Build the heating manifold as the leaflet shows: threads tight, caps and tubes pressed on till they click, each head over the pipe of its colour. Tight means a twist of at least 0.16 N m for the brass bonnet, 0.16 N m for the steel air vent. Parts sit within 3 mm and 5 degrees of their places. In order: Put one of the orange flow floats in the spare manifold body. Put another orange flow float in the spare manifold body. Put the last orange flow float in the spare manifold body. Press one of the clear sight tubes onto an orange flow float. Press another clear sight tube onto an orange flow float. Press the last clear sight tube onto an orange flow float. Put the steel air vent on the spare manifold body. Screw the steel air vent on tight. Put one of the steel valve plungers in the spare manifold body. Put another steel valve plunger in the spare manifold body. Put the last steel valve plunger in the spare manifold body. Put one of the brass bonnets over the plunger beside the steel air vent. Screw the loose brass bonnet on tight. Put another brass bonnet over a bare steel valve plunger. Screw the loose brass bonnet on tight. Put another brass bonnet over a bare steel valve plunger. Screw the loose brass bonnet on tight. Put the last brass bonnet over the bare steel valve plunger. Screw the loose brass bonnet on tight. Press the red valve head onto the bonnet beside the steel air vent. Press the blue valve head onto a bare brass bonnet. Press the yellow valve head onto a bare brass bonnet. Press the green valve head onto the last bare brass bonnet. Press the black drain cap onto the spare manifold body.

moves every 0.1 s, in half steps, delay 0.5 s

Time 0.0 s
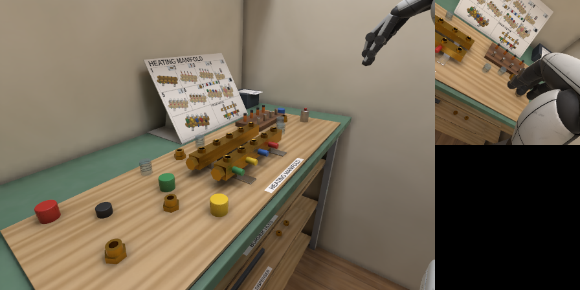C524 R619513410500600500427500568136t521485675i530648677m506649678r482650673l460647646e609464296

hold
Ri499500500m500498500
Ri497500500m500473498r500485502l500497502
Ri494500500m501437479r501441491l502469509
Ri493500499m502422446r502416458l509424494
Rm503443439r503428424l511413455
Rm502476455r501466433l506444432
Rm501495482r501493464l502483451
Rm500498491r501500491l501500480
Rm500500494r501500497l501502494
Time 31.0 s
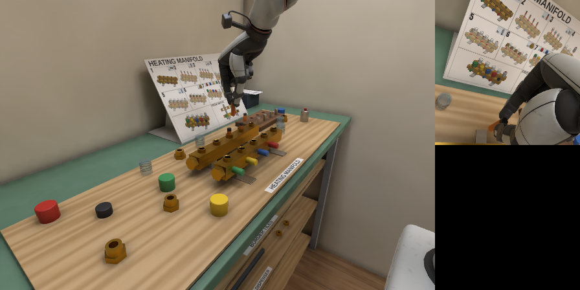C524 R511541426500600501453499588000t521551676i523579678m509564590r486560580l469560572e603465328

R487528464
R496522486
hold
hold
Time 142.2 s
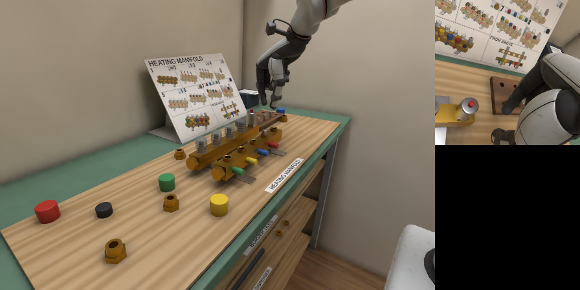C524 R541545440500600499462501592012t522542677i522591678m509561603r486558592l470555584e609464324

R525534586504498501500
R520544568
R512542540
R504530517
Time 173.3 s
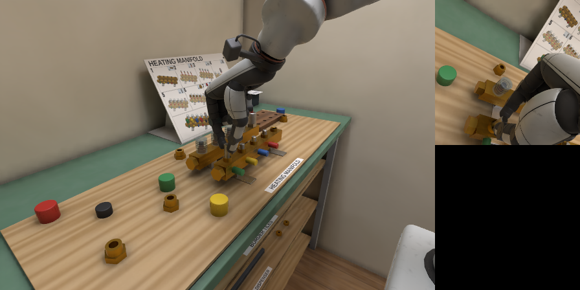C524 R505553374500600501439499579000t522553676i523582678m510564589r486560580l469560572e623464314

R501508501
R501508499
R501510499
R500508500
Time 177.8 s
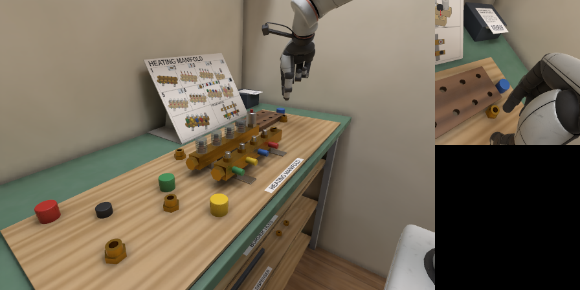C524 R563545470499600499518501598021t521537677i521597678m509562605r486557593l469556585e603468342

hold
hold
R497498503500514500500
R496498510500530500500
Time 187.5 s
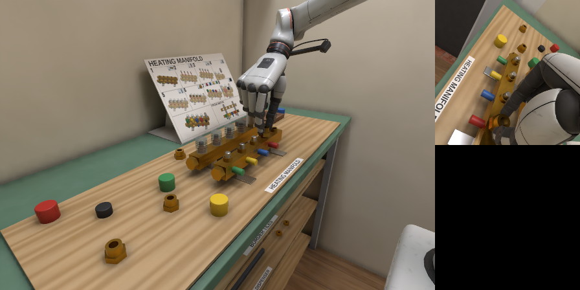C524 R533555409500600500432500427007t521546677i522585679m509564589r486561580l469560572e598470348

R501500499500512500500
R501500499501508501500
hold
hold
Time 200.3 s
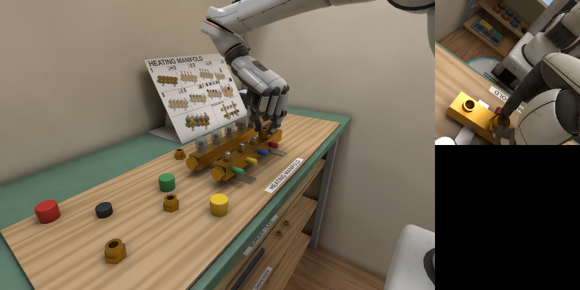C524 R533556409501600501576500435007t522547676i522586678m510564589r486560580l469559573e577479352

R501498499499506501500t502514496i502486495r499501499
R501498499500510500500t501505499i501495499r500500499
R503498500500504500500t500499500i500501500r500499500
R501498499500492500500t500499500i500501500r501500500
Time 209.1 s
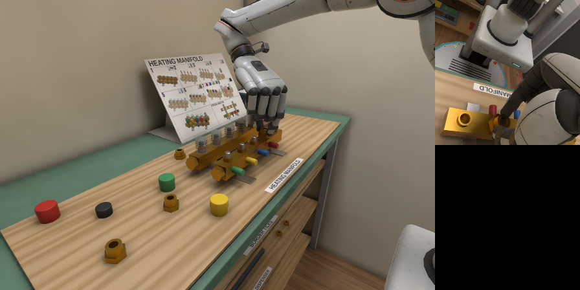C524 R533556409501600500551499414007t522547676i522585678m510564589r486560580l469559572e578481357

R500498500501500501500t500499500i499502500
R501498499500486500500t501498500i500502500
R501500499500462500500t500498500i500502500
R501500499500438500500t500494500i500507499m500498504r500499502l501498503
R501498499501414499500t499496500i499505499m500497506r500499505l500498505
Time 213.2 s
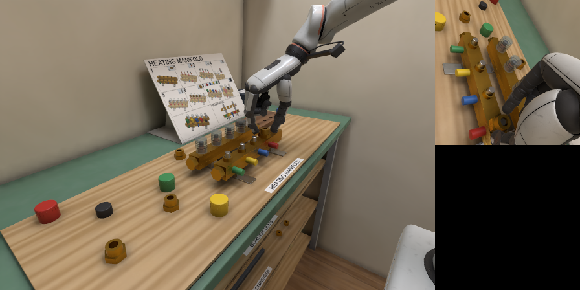C524 R533556409499600501402499481017t521540676i522594678m509561605r486557594l470555585e607465330

R501498499500564500500t502518494i503482494r500500496
R501498499501564501500m500500495r500500496l501501496
R503496497503566500500t503518495m500500495r500500496l501501497
R503496497503560500500t503517495r500500496l501501497
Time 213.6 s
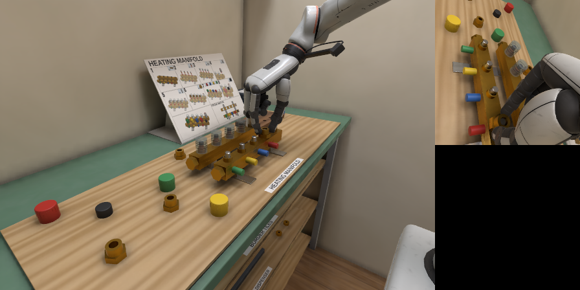C524 R533556409499600500404500472007t521546677i522587679m509562605r486557594l470555585e606465333

R501498499504552501500i503482494m500500496r500501496l500501497
R501498499503544500500m500500496r500501496l500500497
R501498499503542500500m500500496r499501496l500501497
R501498499503542500500m500500496r499501496l500501497
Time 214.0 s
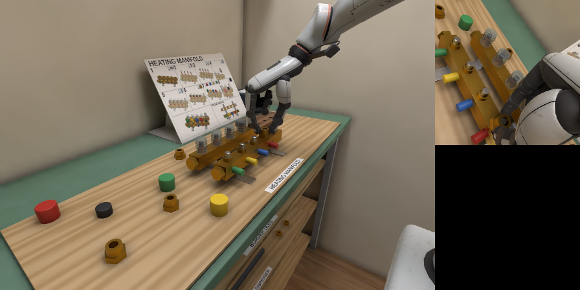C524 R533556409500600499401500514005t520547676i522586677m509561600r486557589l470556580e611464322

R501498499503542500500
R501498499501542499500t504517495m500501497r500502498l500501498
R500498497501540499500
R500498497501540499500i502482494m500502498r500502499
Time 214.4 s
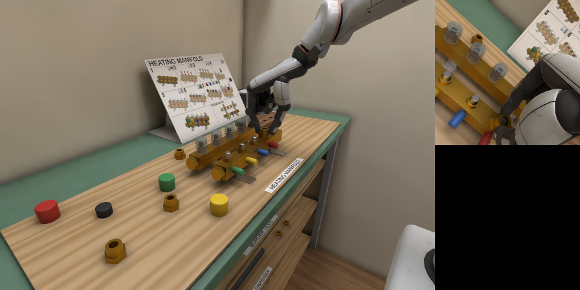C524 R533556409500600499414500551005t520547676i523586678m509562595r486558584l470558576e616464313

R501498499500540500500
R501498499500542500500
R500498497501550499500
R500498497501554499500
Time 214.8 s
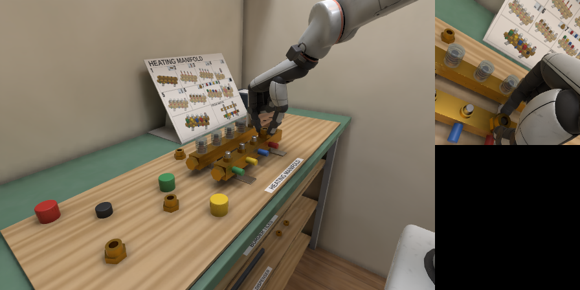C524 R533556409500600499435500576005t521547676i523586678m510562591r486559581l469559573e619464309

R501498499501558499500
R500498500500566497500
R499498499500582497500
R499500499500596497500
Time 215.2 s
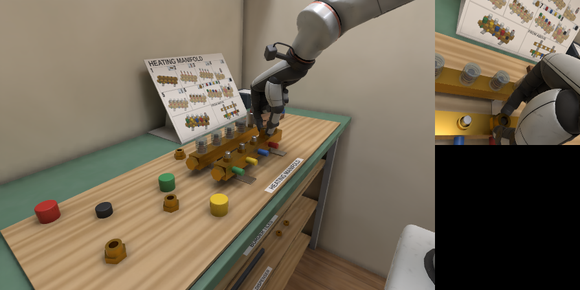C524 R533556409499600499461500592006t522548676i522587678m510564589r486561580l469559572e621464310

R499500499500600497500
R500500500499602499500
R500500500499606499500
R500500500497602497500
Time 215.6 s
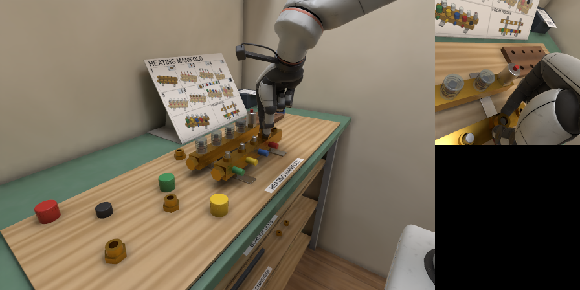C524 R533556409499600500504500600006t522547676i522586678m510564589r486561580l469559572e616464315

R500500500497584497500
R500500500497560497500
R501498499499532499500
R501498499
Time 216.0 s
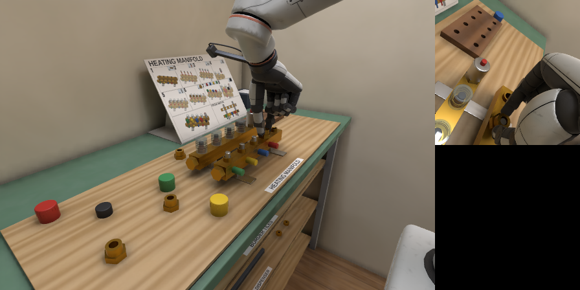C524 R533556409499600501571500571006t522547676i522586678m510564589r486561580l469559572e598465327

hold
hold
Rt501512497i502487496
Rt500503499i500496499
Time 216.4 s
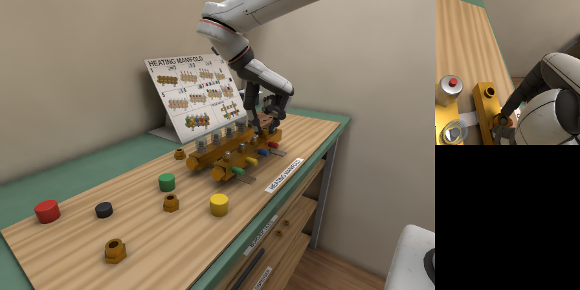C524 R533556409500600501599499516006t522547676i522586678m510564589r486561580l469559572e583472339

Rt500499500i500501500
Rt500499500i500501500
Rt500498500i500502500
Rt500498500i500502500
Rt500493500i499506500m500500503r500499502l500499502
Ri499506500m500499507l501497504
Rm500496508r500497509l501496506
Rt500498500m499499509r500498506l501498507
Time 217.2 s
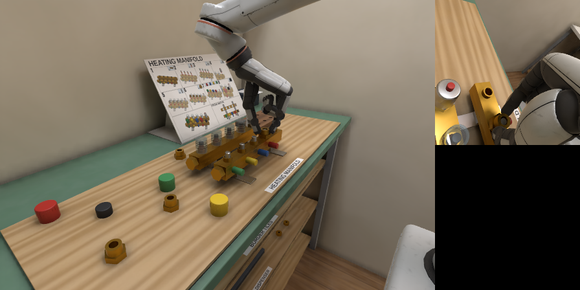C524 R533556409501600501599499512010t522545676i522589678m510564589r486561580l469559572e582472340

R503500500m499501506
R503506500499504501500m499501506r500500503l501500503
R501510499499508501500i500499500m500499505l501500502
R501510499500506500500t500499501m500500503r500500503l500500503
R501506499m500501503r500500503
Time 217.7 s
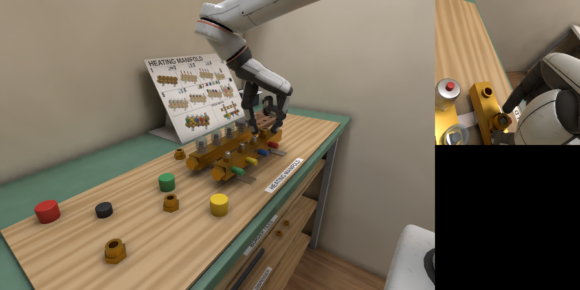C524 R533556409501600501599499511019t522539676i521595678m510562595r486559583l469557576e582472340

Rr500500503l500500502
Rr500500503
Rt500504500i500496500m500500501
Rt500510500i501491500
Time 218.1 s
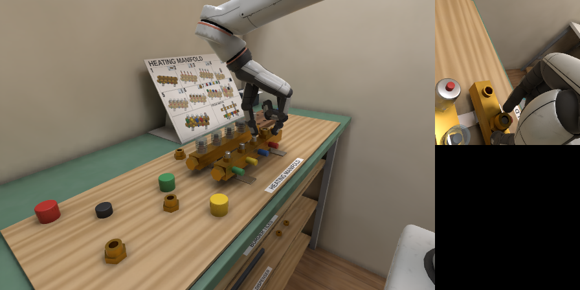C524 R533558409500600500600500509019t521538676i521596678m509561603r486558589l470556582e582473341

Rt500512500i501488500
R503500500t500504499i500498499
Rt500512495i501489496m500500497r500500497l501500498
Rt501522492i503480492m500499495r500500496l501501496
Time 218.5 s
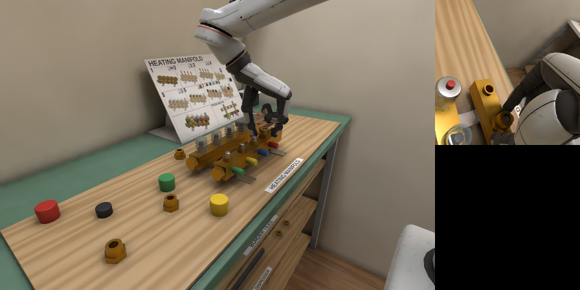C524 R533559409500600500600499508020t521537677i521596678m509562605r486558593l469556584e581473341

R503498500500504500500t501528490i504475491m500499495r500500496
R501498499500514500500m500500495r500500496l501501496
R500498500500524500500t499525492m500500495r500500496l501501497
R501498499500528500500r500500496l501501497
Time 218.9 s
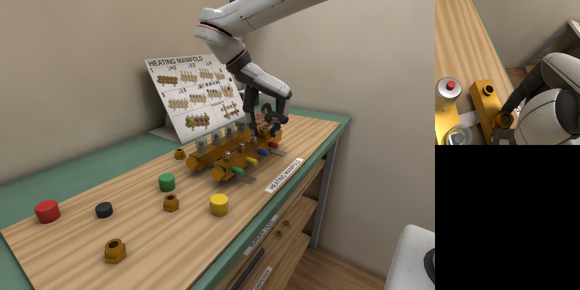C524 R533559409500600500600500507014t523541678i522591679m509562606r486558594l469556584e581473341

R501498499500528500500m500500496r499501496l500501497
R501496499499530501500t502520494i503481494m500500496r499501496l500500497
R501496499499530501500t503522493i503478493m500500496r499501496l500501497
R501498499500530500500t504524492i503477492m500500496r500501496l500501497
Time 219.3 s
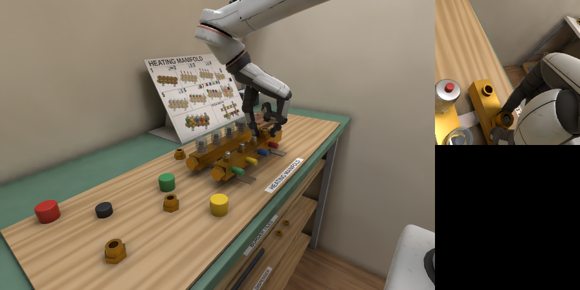C524 R533559409500600500600500502011t525544676i522590677m509561600r486558589l470557580e580474342

R501498499500528500500m500501497l500501497
R501498499499526501500t505524492m500501497r500502498
R500496497499520501500
Rt507524492m500502499r499502499
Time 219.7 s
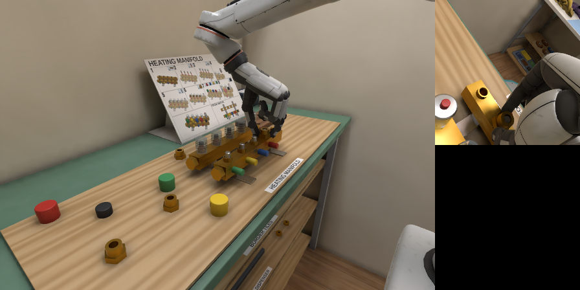C524 R533559409501600501598500480010t522544676i522590677m509562595r486558584l470558576e578476346

hold
R501496496500502500500
hold
R501498499500500500500
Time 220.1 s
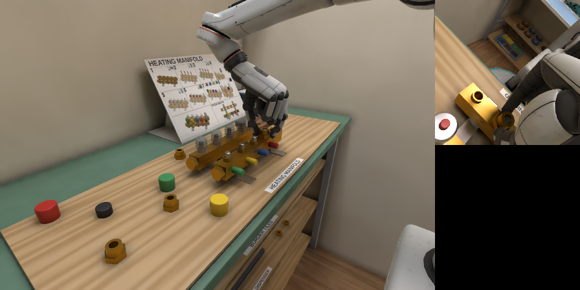C524 R533559409501600500592500460011t520544676i522590677m510562590r486559580l469559573e577478350

hold
R501498499t508524492i504478492
hold
R501498499500500500500
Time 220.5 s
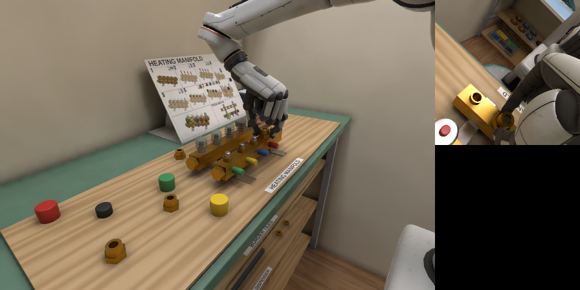C524 R533559409501600500590499456012t521544676i522590677m510564589r485561580l469559572e576479351

hold
hold
hold
Rt508522493i502480493
Rt504510498i501491498
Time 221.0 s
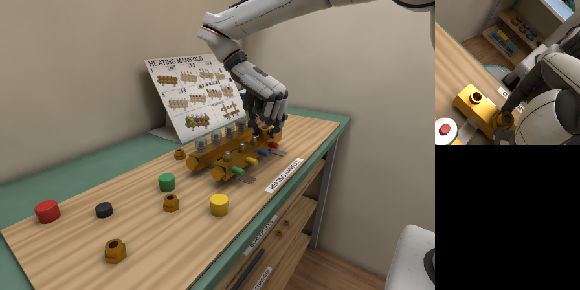C524 R533559409501600500590499457012t522544676i523590677m510564589r485561580l469559572e576479351

Rt500499500i500501500
hold
Rt500499500i500502500
Rt500499500
Ri500501500
Rt501499500
hold
R503490500i500499500
R501478499499502501500
R497466497
R491460498t499497500i499501500m500498507r500499502l501498505
R479460497500478500500t499496500i499503500m500497510r500497509l500498504
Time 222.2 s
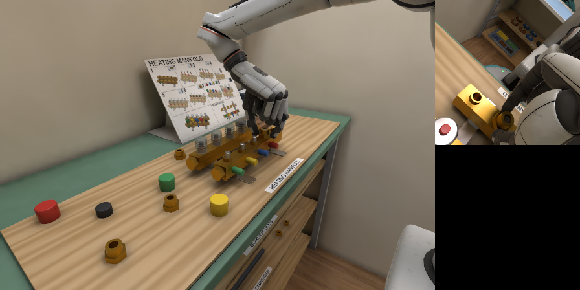C524 R533559409501600500590499457016t522541676i523593677m510564589r485561580l469559572e576479351

R460462497500446500500m499497511r500498506l501497509
R447472493500426500500m499497506r500499504
R444480493501418499500i499501500m499499504r500500503l501500504
R445484496503414500500m500500503l501500503
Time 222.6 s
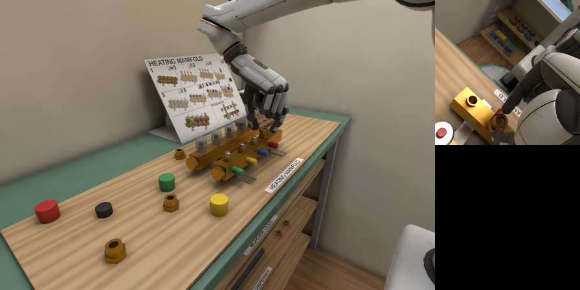C524 R532554409500600500590500456016t522541676i523592677m510564589r485561580l469559572e577478350

R443488498501414501500t500499501r500500503
R442490496501414501500m500501502r500500503l500500502
R442494493503414503500m500501502r500500503l500500502
R443494492502412504500m500501502r500500503
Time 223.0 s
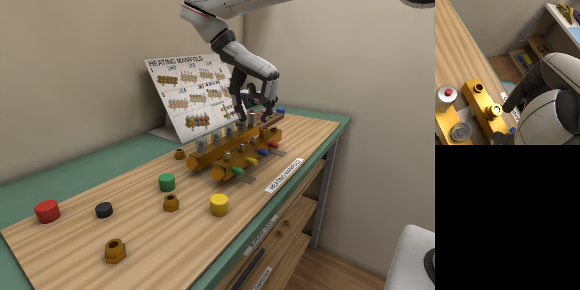C524 R523547408500600499600500496019t521537676i522596678m509560601r486558587l469556581e574478346

R444496493502414504500m500502502r500499502
R442498493502414504500
R442498493500416506500
R442498493500414506500
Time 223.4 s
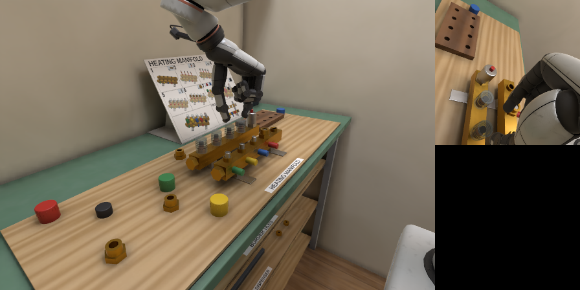C524 R511545408502600499582499558021t521536677i521597678m509560603r486558591l469556584e576474338

R443500495500414506500
R443506495500416506500
R445510496500414506500
R453514496499424507500
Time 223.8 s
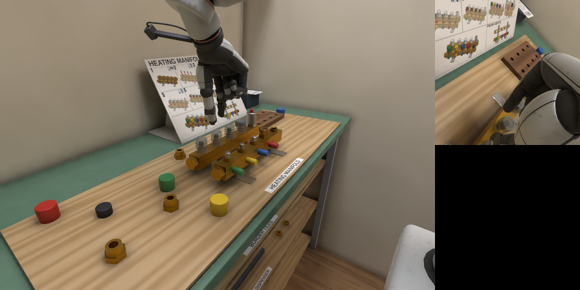C524 R498545407502600500530500595022t521536677i521597678m509562605r486557593l469556585e584470331

R463514496500434508500
R470518497499442507500
R470528497499448507500
R469544499500456506500
